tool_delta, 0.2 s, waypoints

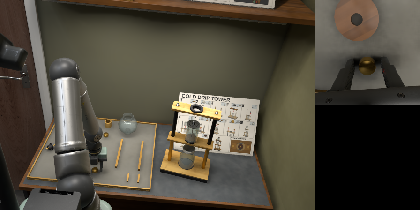R -200 1106 981, 0 100 0, 99 0 13, 44. Base. Camera 1910, 5 59 81, 100 -8 0

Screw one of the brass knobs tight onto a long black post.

R500500500499500500456 B500500500
